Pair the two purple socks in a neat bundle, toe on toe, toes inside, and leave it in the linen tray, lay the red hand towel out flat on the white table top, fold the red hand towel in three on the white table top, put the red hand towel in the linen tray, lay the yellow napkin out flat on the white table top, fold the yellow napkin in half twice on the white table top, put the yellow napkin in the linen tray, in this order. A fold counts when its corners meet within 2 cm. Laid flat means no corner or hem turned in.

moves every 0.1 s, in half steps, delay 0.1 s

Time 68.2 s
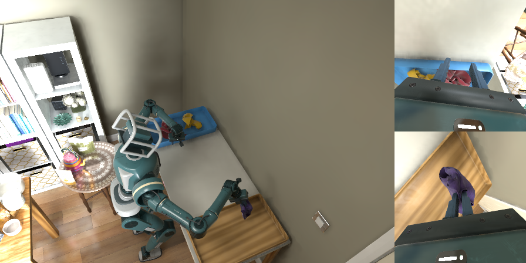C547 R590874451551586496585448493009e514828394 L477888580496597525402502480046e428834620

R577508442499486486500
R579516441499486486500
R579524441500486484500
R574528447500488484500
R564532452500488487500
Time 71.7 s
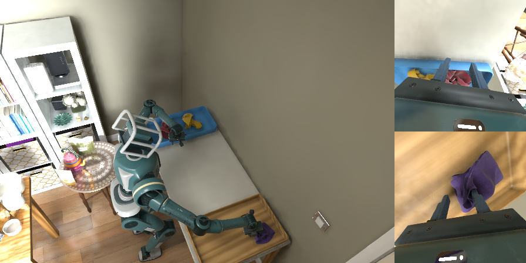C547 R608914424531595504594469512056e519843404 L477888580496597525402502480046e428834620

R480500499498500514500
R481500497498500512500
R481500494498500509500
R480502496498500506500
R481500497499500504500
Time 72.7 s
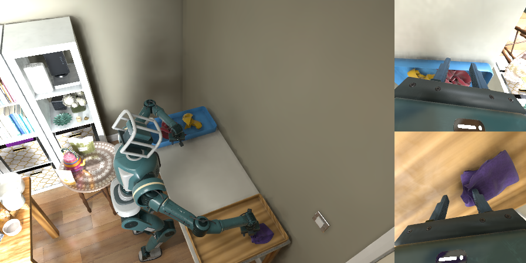C547 R598912424517599502598483512056e518841402 L477888580496597525402502480046e428834620

R484444510499500504500
R485442511
R487444510
R489450509
R492460506
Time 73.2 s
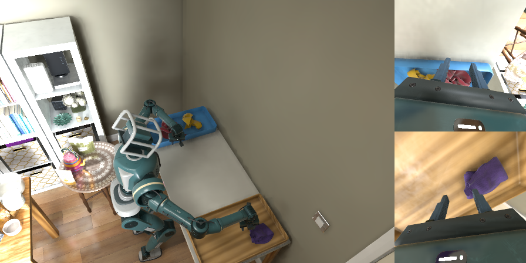C547 R594898426515599501598485513056e516835397 L477888580496597525402502480046e428834620

R495474506500500503500
R497486503
hold
hold
hold
L504502508
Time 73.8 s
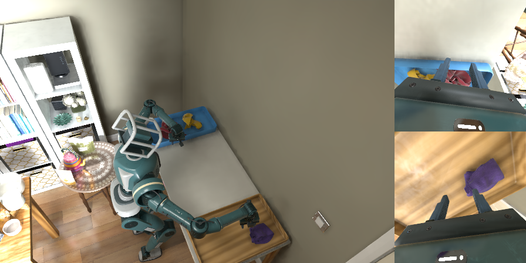C547 R593893427514599501598486512056e516833396 L477888580496597525402502480046e428834620

L507504519497500500500
L511506533492500501500
L514506546490500499503
L519508558487500500500
L523510566487502500496
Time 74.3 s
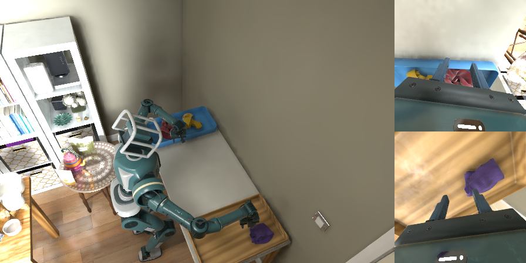C547 R593893427514599502598486512056e516833396 L480889588496598520402500480049e423834621

L523512575487502500500
L522514579486502501497
L524516577484500500500
L525518576486500498500
L524518570488502498500
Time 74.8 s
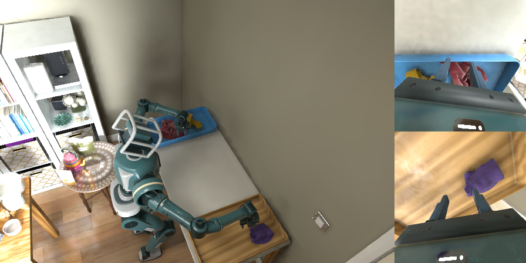C547 R593893427514599501598486512056e516833396 L486893608496600506402497481045e416834622

L521518562490502499500
L520518551494500500500
L516520540497500500500
L514524530
L512528523
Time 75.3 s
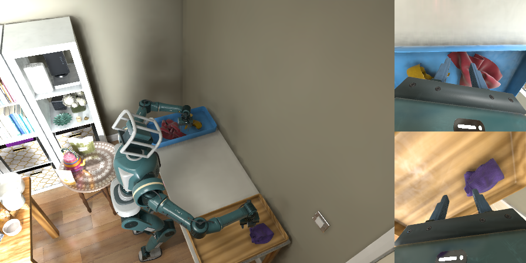C547 R593893427514599501598486512056e516833396 L491898622496600499402496482045e419836622

L512536520500500500500
L510542519
L510544516
L508544515
L508542512
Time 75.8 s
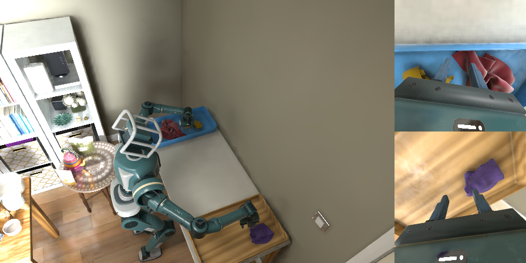C547 R593893427514599501598486512056e516833396 L494909627496600499402496482045e423840621

L505538510
L504526508e508502499
Re498496499 L503516505
L503506503
hold
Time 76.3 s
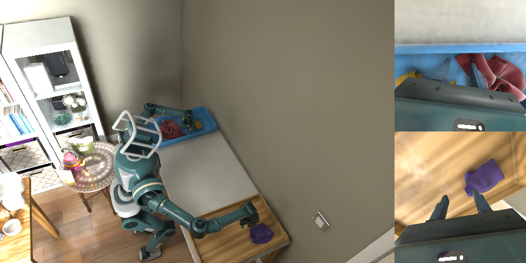C547 R593893427514599502598486512056e516833396 L495916629496600499402496482045e426842620

hold
hold
L500504500
L500510500
L500514500
L500516500
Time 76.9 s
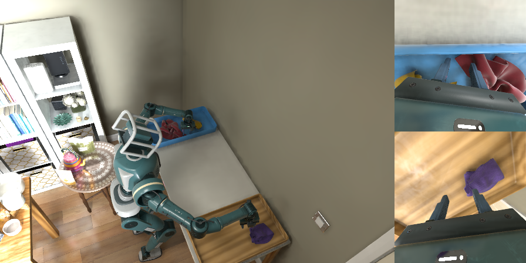C547 R593893427514599501598486512056e516832396 L495917629496600499402496482045e427842620

L500516500
L501516498
L501514498
L498512499
hold
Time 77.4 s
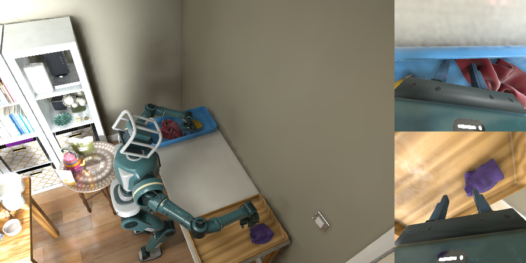C547 R593893427514599501598486512056e516832396 L495921629496600499402496482045e427843619

hold
hold
L497504500500500500494
L496504499499500502489
L494504498
L494504498499500502495
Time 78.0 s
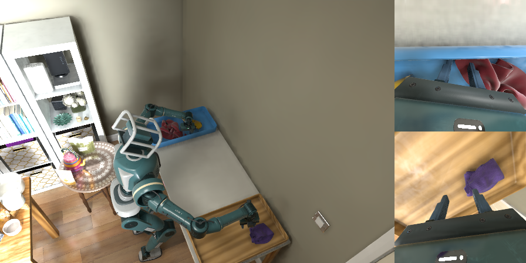C547 R593893427514599502598486512056e516832396 L495921629495600499402495482034e427844619

L493504499
L493504499500500503495
L491504498
L493504499500500503496
L493504499499500504500
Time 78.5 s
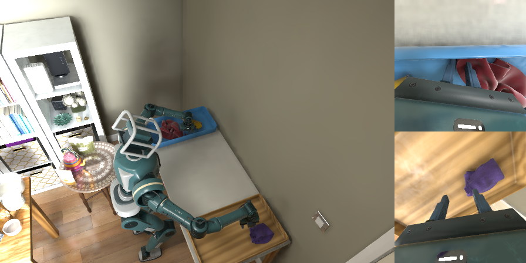C547 R593893427514599502598486512056e516832396 L493921629494600499402494482024e427843619

L493504499499500504494
L491504498498500506500
L491504498498500506496
L493502499
L493504499499500504497
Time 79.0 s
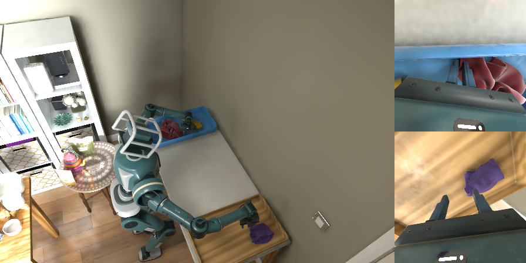C547 R593893427514599502598486512056e516832396 L492921629490599498402489482010e427843619

L493504499
L493504499
hold
hold
hold
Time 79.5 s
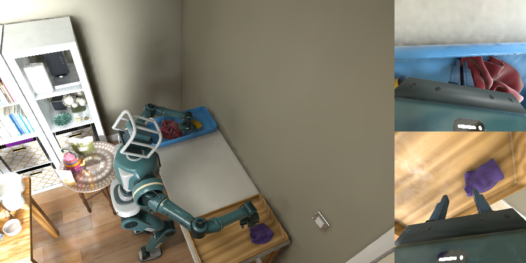C547 R593893427514599502598486512056e516832396 L490921628488599497402488482004e427843619

L497504500500500500495
hold
hold
L498504499
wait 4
L496488502498500499500
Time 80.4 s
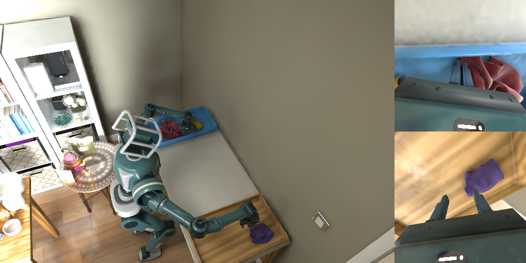C547 R593893427514599502598486512056e516832396 L490921628488599498402488482003e427843619

L493472502497500497500
L489458504494500495500
L489448504492498494500
L489438507492498491500
L488434505492498491500
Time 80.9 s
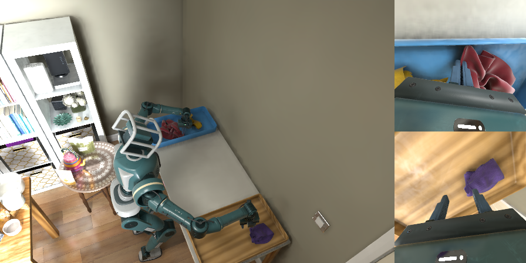C547 R593893427514599501598486512056e516832396 L488912629492599493402491482003e422840621

L489434507491498489500
L489436504491498489500
L489438504492498491500
L488444505494498492500
L490452505492498494500
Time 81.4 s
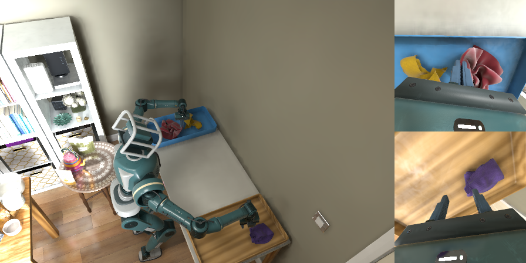C547 R593893427514599502598486512056e516832396 L485895630502599486402499480003e412835622

L495462503494498495500
L496480502
hold
L500500500
hold
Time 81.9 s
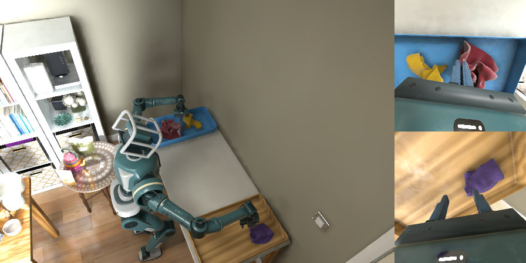C547 R593893427514599501598486512056e516832396 L484888631505598483402501479003e409833623

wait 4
R493498505503500500500 L500492500500500497500
R487496510506498500500 L497480500501498493500
R483496511508498499500 L490464502501496490500
R480494514510500501500 L487450502499494486500
R477494518512500502500 L485436503500492482500
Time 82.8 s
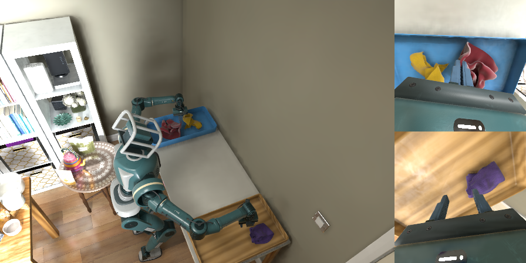C547 R591892429515599505598485513056e514832394 L483884631509598483403505478003e406832623

R476492519513498500500 L483424504500492479500
R473492519513498500500 L483414504498492477500
R472492521513498500500 L483410504499490476500
R469492524516498500500 L485404503499488476500
R468490525517498501500 L483400501499488476500
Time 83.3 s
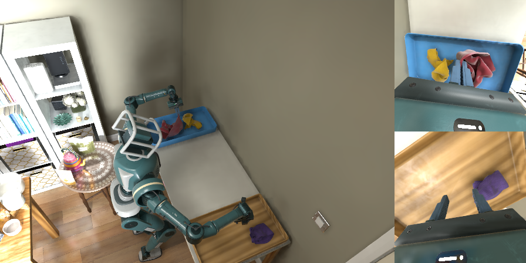C547 R584890434514598516598484512056e510832388 L479864632529595485407523470003e394829621

R467490524517498501500 L486398501499488476500
R464490527517498501500 L487400502498490475500
R465488528517498501500 L493406502498490477500
R464488530519498503500 L496410502497490479500
R463488529520498501500 L501412498497490482500
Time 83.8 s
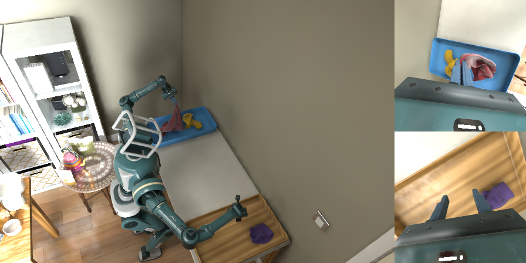C547 R575887441513594531598483511056e504833382 L476837633550586488418542461003e387827619

R460488529520498501504 L504412495494492482500
R460486529520498501500 L505408491493492484500
R460488532519496503500 L508404488491490482500
R459488530520496504497 L510398485490490481500e533476504
R459488530521498502500 L513396482488490480500
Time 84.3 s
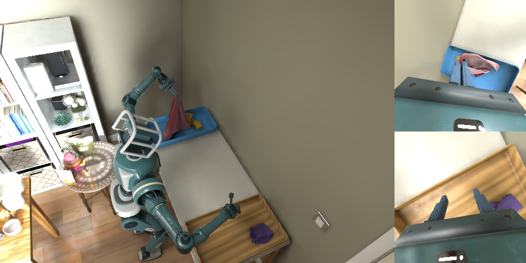C547 R565884449511587547598482510060e498833377 L476813631564576488429552452003e393824621

R459486530521498502500 L514396478488490480500
R460488532520498504500 L513402475487488481500
R460488532519498503500 L516408472487490484500
R460488532520498501500 L517414467487492484500
R461488530520498504500 L518424466489492485500
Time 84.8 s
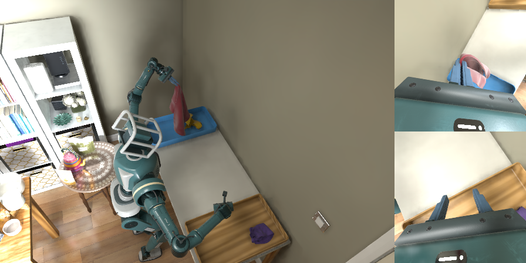C547 R554880457508577563598483509057e492832373 L480786625576563486443556440003e404816621

R461488530520498504504 L518436466488492487500
R461488530519500503500 L520454467488494490500e515478494
R461488530519500503500 L521468466491496492500
R464488527517498504500 L521478460491498495500
R465488526517498504500 L526486451491500495500
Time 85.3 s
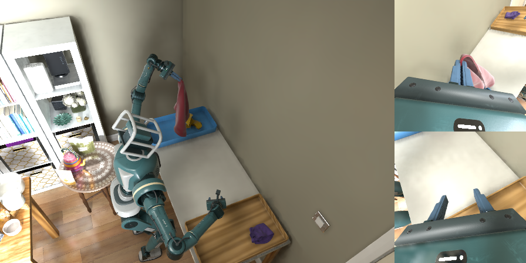C547 R544877465506565576598484506061e488832370 L485771616583554485452555431003e410810620

R467488524516498503500 L535492440490502497500
R467490524516498503503 L540494431491502498500
R468492525516500503500 L544494420491502498500
R471492522516500503497 L547496414491502498500
R472490521513498503500 L549496411492502501500
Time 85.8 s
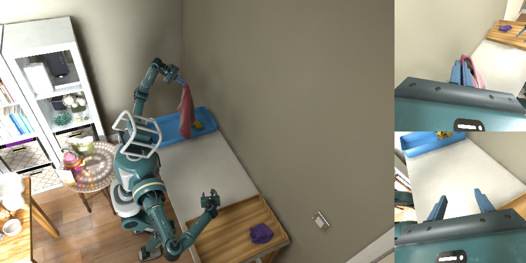C547 R535874472503553584599486505064e485831369 L494769599584551480452550428003e417807619

R473492519512498502500 L552494410492504501500
R477492518512500502500 L552494408492504501500e544474482
R480494514510500503500 L551496412493502499500
R481494513509500502500 L547494417493502499500
R485494511507500501500 L543496424493504499500
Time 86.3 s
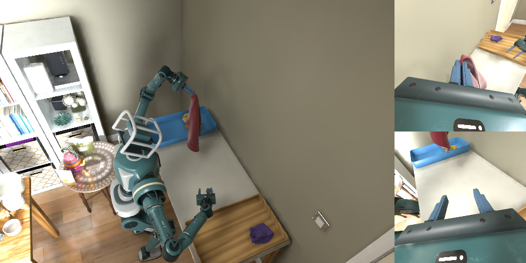C547 R528872476502544590599487504060e483831368 L508768575583550474450545426003e429802615

R492496506504500501500 L536496436
L528498448496502499500
L521498463
L514498478497502500500
L505498488
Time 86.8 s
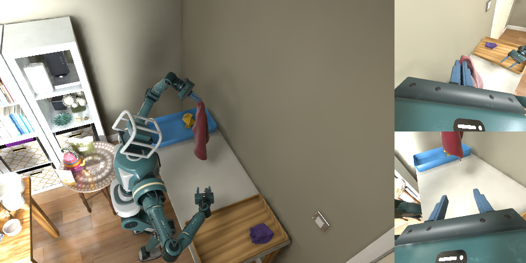C547 R526871478501541591599488504060e483831368 L517767559583548471449542425003e438798610

hold
hold
hold
hold
hold
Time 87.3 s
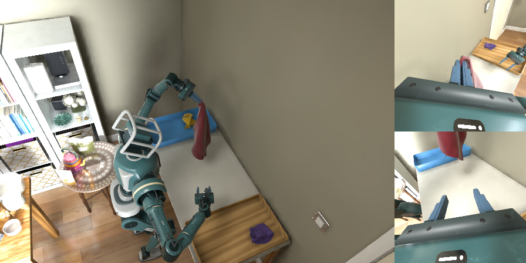C547 R526871478501541591599488504060e483831368 L517767558582548470448542426003e439797609

hold
hold
hold
L500500500499500502500
hold
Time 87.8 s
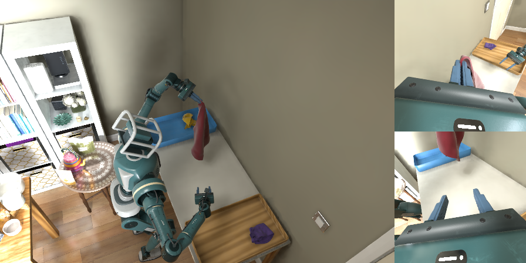C547 R526871478501541591599488504060e483831368 L517767558582548470448542426003e439797609

hold
hold
hold
hold
hold
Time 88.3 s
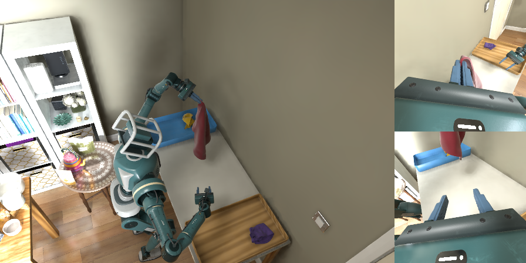C547 R526871478501541591599488504060e483831368 L517767558582549469448541425003e439797609

hold
hold
hold
hold
hold
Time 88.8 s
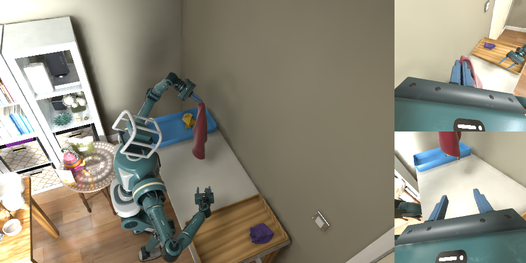C547 R526871478501541591599488504060e483831368 L517767558582549469448541425003e439797609

hold
hold
hold
hold
hold
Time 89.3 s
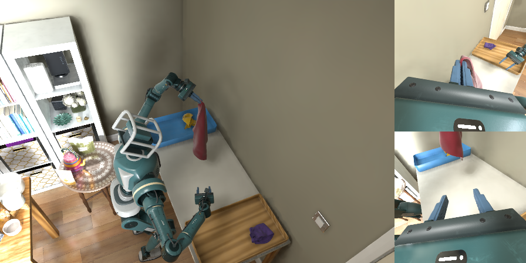C547 R526871478501541591599488504060e483831368 L517767558582549469448541425003e439797609

hold
hold
hold
hold
R500500503502500501500 L506502500499494502500
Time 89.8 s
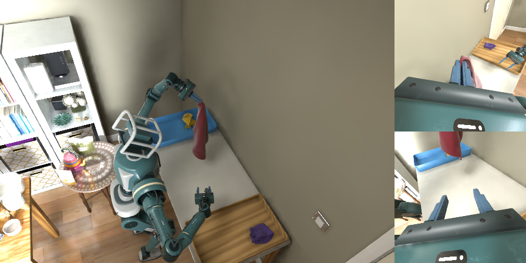C547 R526871478501541591599488504060e483831368 L517767558582549469448541425003e439797609

R502502507502502501500 L508502499497488500500
R505502510503506503500 L511504499497484500500
R507502511503508503500 L514504499497482503500
R508502512505508504500 L516506500497478503500
R508504512506508502500 L517506499496476502500
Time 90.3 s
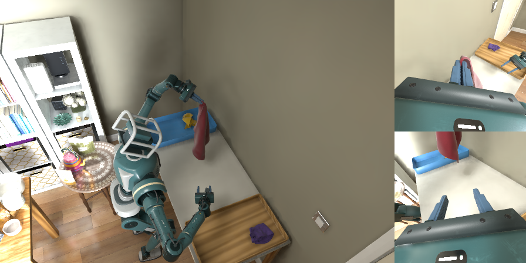C547 R527872480504539592599489500060e484832368 L520768558584549477455539420003e440795608

R508504512506508502500 L518506497496474502500
R508502515506508502500 L520506498496474502500
R510502516506510502500 L523508498496472502500
R510502516506510502500 L523508498496470502500
R511502517507510504500 L523506498494468500500
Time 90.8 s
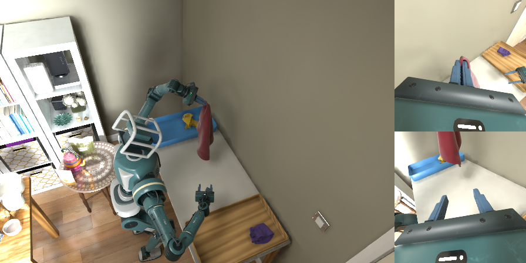C547 R530872483510535593599492492060e487833370 L525769557586551496474536410003e443791604

R511502517507512504500 L524508499494468500500
R511502517507512501500 L524508499494468500500
R511504517507512501500 L524508499494468500500
R511504517507512501500 L525508498494468500500
R511502517507510501500 L525508498496466499500
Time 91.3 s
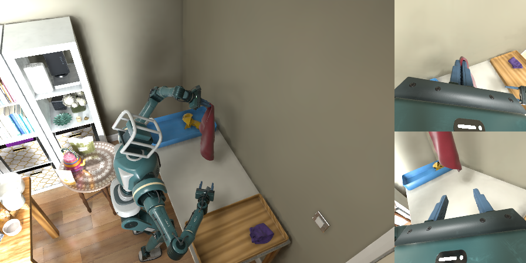C547 R533873488519529594598495482060e490836372 L531772557584552518501531405003e448786596

R510502519507510501500 L525508498494466498500e518478460
R511504517507512501500 L524508497494468498500
R510504519507510501500 L523508498494470498500
R511504517508510499500 L523508498496470499500
R510502516507510498500 L523508498497472497500
